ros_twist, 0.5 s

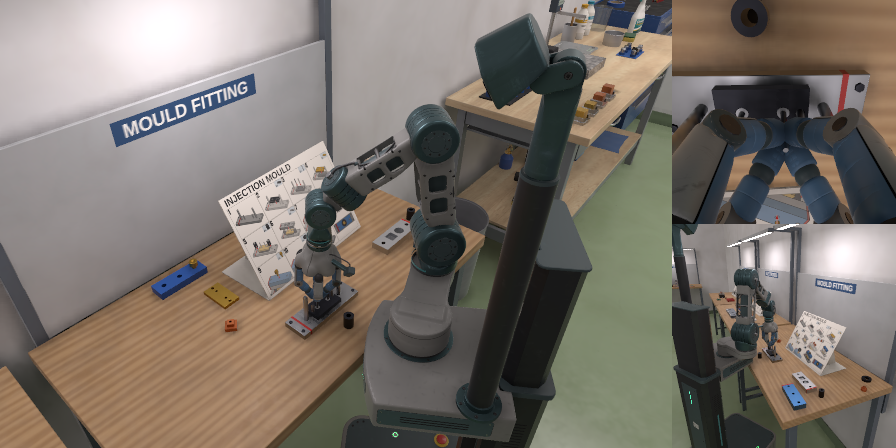R 313 -113 929, 6 -1 -100, 98 20 6, 1, tips 0 -10 157, 11 0 157, 0 10 157, -9 0 157. Base. Camera 134 794 1819, 11 -80 -59, -99 -14 -1

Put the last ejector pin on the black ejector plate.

twist: {linear: {x: 0.000, y: 0.000, z: 0.000}, angular: {x: 0.00, y: 0.00, z: 0.00}}
gripper: {position: 0.016}
thumb: {thumb_x: -0.001, thumb_y: -0.028, thumb_z: 0.007}
index: {index_x: 0.040, index_y: -0.001, index_z: 0.014}
middle: {middle_x: -0.003, middle_y: 0.040, middle_z: 0.014}
ring: {ring_x: -0.040, ring_y: -0.001, ring_z: 0.011}
cmd_vel: {linear: {x: 0.000, y: 0.000}, angular: {z: 0.000}}
